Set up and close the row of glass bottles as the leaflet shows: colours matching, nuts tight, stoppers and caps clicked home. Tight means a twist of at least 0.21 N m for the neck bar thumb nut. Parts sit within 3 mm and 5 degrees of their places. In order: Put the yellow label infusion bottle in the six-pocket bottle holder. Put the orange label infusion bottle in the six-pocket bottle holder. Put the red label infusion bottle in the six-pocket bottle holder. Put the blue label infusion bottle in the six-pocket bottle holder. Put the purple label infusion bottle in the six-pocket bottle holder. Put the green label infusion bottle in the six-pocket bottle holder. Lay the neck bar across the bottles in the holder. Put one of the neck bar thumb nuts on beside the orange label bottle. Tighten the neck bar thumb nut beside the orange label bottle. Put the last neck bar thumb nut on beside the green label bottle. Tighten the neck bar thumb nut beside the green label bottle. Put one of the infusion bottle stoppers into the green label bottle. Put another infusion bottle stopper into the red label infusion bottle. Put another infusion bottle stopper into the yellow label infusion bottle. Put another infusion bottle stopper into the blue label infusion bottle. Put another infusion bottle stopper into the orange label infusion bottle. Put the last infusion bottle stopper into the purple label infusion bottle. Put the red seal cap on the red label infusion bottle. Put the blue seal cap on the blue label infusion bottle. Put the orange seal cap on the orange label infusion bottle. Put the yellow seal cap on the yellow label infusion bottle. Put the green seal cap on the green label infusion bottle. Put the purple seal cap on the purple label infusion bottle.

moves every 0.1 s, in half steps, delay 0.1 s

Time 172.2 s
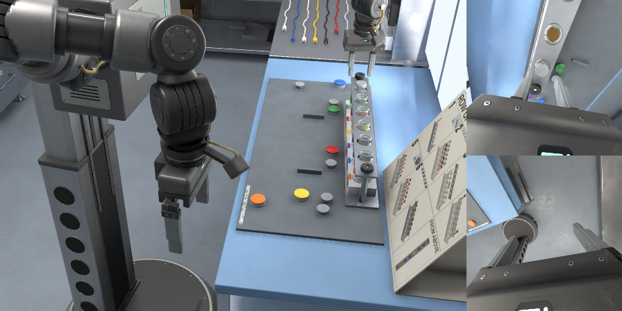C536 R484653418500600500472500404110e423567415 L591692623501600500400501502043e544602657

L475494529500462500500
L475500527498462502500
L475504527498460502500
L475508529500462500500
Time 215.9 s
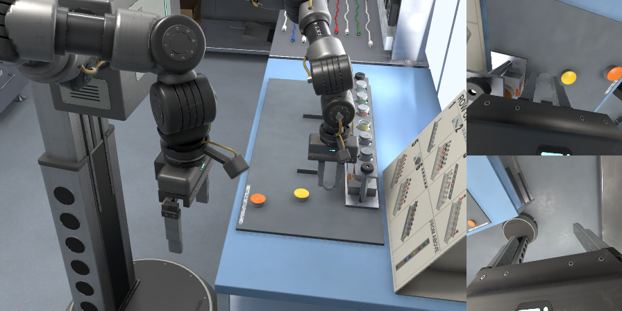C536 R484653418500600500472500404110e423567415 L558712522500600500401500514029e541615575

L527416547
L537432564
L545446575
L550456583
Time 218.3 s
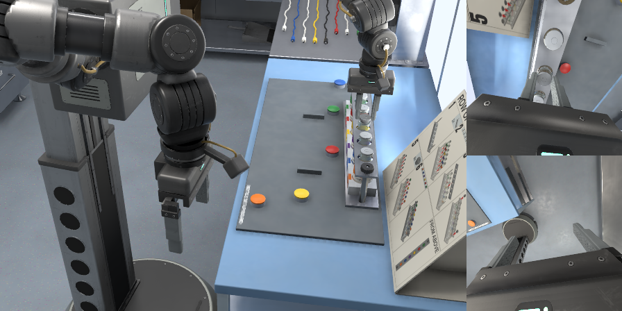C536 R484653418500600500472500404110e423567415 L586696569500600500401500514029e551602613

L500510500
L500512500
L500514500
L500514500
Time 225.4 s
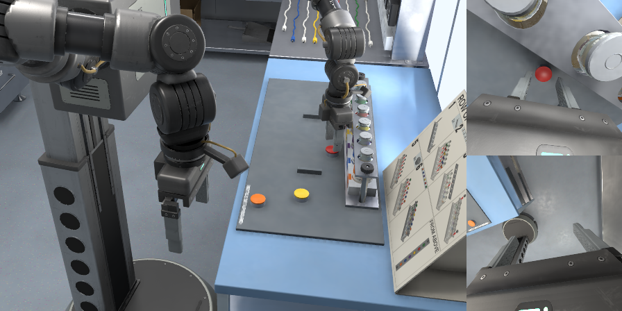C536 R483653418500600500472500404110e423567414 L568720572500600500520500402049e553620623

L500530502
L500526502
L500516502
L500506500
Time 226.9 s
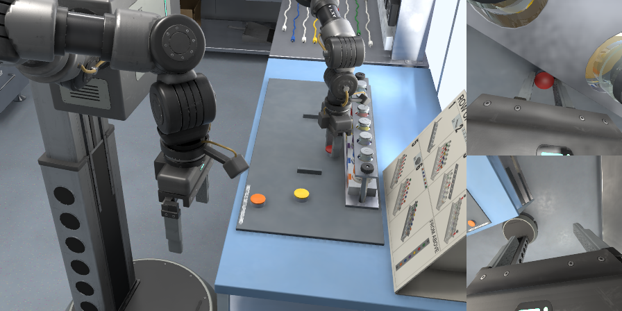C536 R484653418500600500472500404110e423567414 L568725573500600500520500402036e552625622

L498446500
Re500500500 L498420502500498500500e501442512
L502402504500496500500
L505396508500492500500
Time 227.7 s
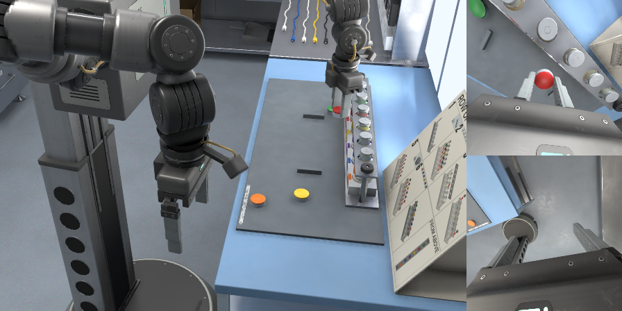C536 R483653418500600500472500404110e423567414 L571695577500600500537500407036e551605629

L524474534500460500500
L524478534500460500500
L526482535500462500500e494488521
L526484533500462500500e493478513
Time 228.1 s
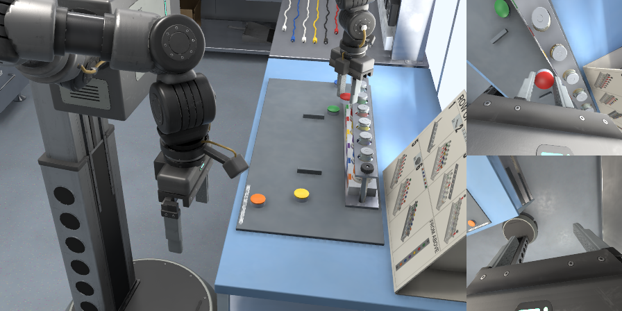C536 R483653418500600500472500404110e423567415 L576690584500600500563500422036e550600635

L526486535502462500500e494482515
L524488536502462500500e496494517
L524492534500462500500e496500519
L526494533500462500500
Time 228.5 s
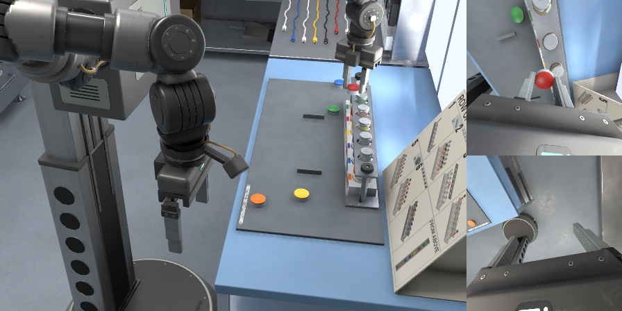C536 R483653418500600500472500404110e423567414 L582687592500600500582500443036e549597638

L526498535500460500500
L526500533500460500500
L524506534500462500500
L522512532500466498500
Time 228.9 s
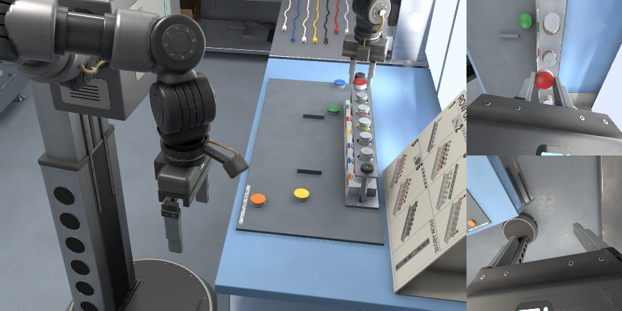C536 R483653418500600500472500404110e423567414 L587687599500600500595500469036e548599641

L517522524500474498500
L512528515500484500500
L505526508500492500500
L500516502
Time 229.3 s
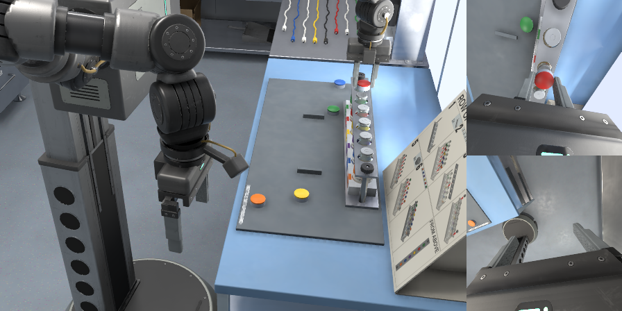C536 R483653418500600500472500404110e423567414 L591692603500600500599500485036e549602643

L500508500
L500504500
hold
hold
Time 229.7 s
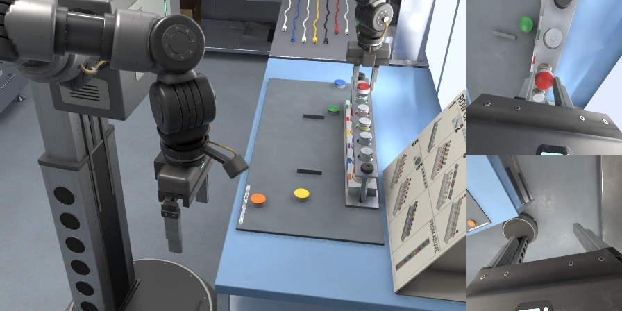C536 R483653418500600500472500404110e423567414 L590693603500600500599500486036e549604643

hold
L500506502
L498512502
L498516502
L500514502
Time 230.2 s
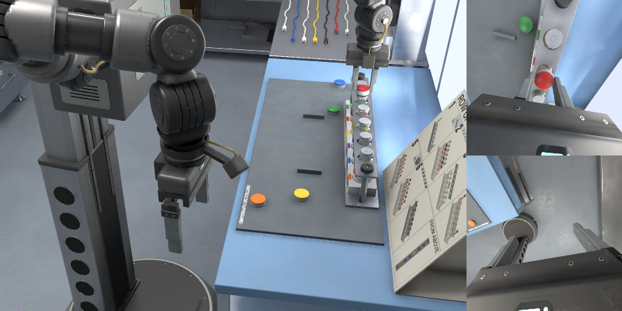C536 R483653418500600500472500404110e423567415 L590695604500600500599500486036e549605644

L500514502
L500512500
L500512498
L500512500
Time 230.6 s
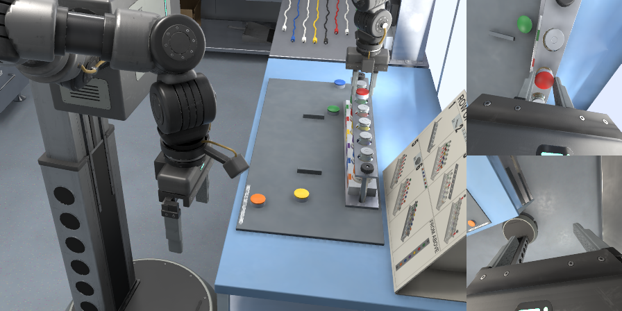C536 R484653418500600500472500404110e423567415 L591698604500600500599500486036e549607643

L498514500
L500512500
L500510500
hold
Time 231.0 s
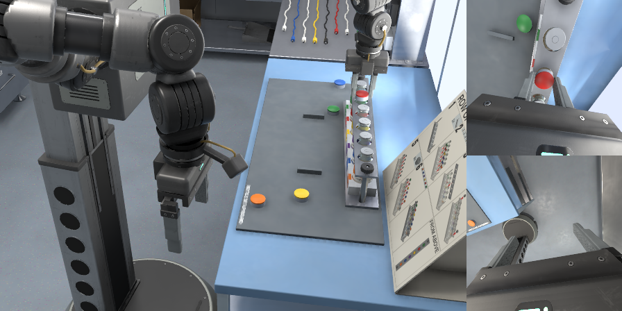C536 R483653418500600500472500404110e423567414 L590699604500600500599500486036e549608643

hold
L500502502
L500496502
L500492500
L500490500
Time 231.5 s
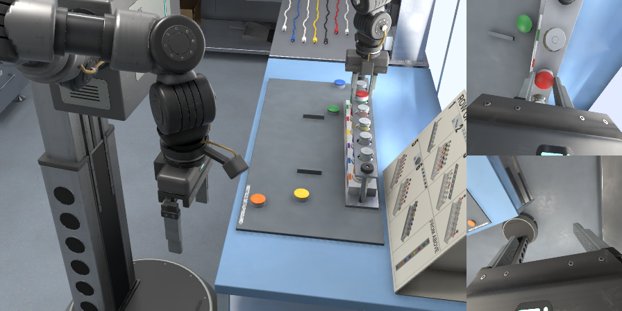C536 R484653418500600500472500404110e423567414 L590699604500600500599500486036e549608643

hold
hold
hold
hold
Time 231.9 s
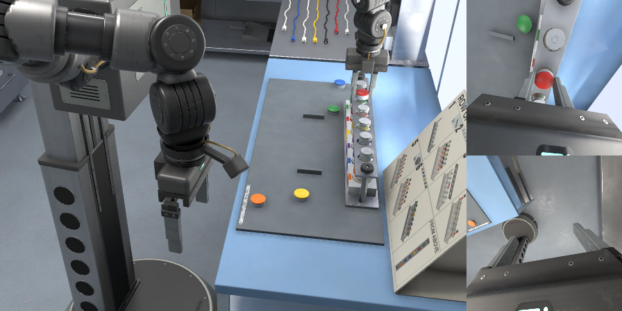C536 R483653418500600500472500404110e423567415 L590698604500600500599500486036e549607643

L500502500
L500506500
L498506500
hold
hold
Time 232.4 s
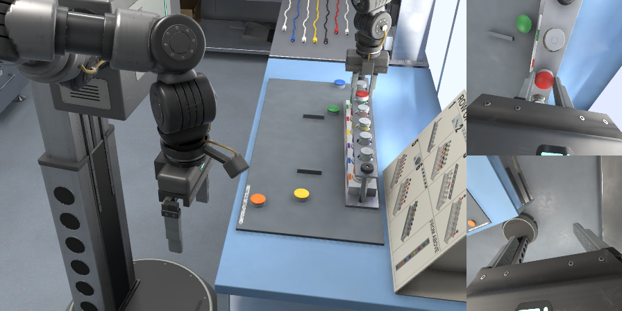C536 R484653418500600500472500404110e423567415 L590699604500600500599500486036e549608643

L500500500
L500500500500498500515
L500500500500500500513
hold
hold
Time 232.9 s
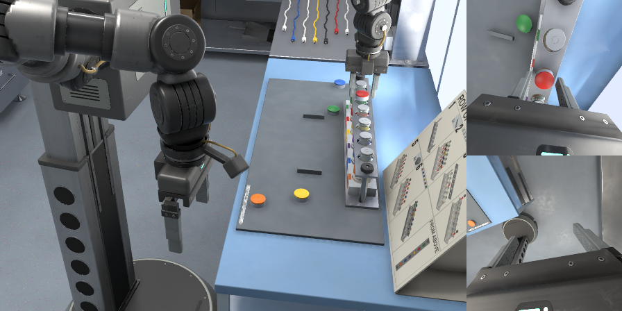C536 R483653418500600500472500404110e423567414 L590699604500600500599499486051e549608643

L500498500
L500488500
L498474502e498476498
L498458518e492468515
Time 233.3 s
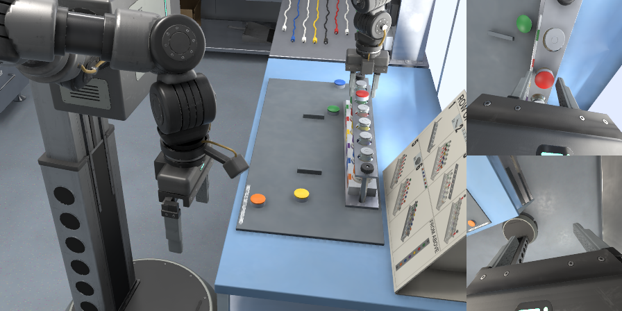C536 R483653418500600500472500404110e423567414 L590699604500600500599500486049e549607643

L498448536
L496458569
L495478595
L494498609
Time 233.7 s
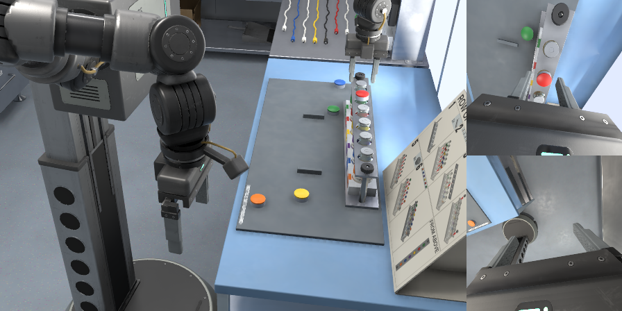C536 R483653417500600500472500404110e423567415 L590689611501600500599499485049e546601650

L496510609
L496518607e471504560
L496524603e472510554
L494534603e473518549
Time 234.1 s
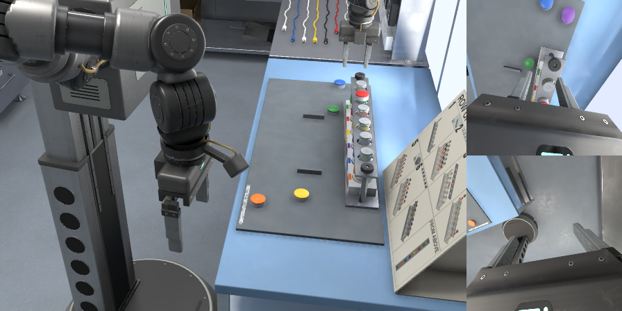C536 R484652418500600500472500404110e423567415 L589691634500600499599499486049e540602665

L495540601
L495550597
L496558591
L495568579e487552524
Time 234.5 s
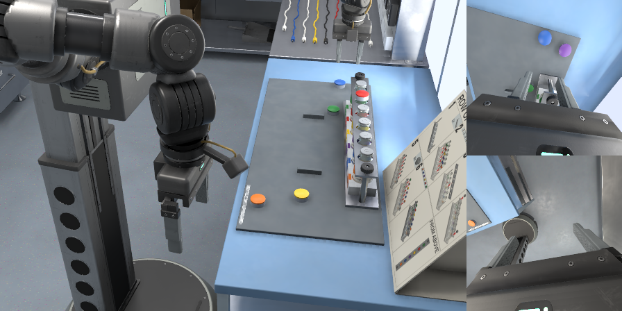C536 R483653418500600500472500404110e423567415 L588698653500600499599500486049e534607675

L497574563e493552513
L497568541
L500554518
L498536504
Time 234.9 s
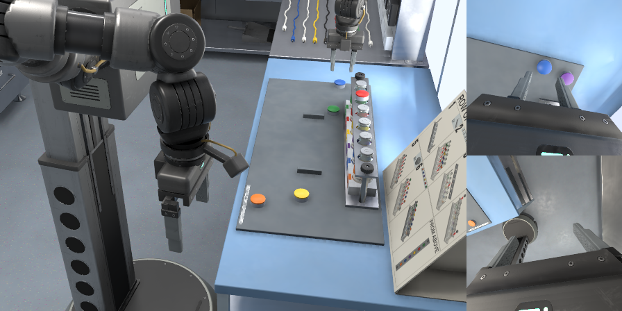C536 R484652418500600500472500404110e423567414 L587714669500600499599500486049e533616678

L500518500
L500508500
L500504500
hold
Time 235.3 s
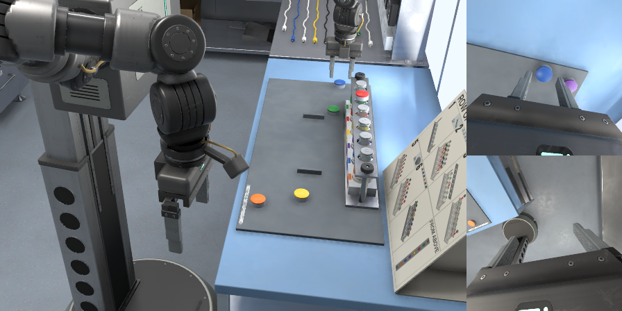C536 R483653418500600500472500404110e423567414 L587719670500600500599500486049e534620677

hold
hold
L498512500
L498524500
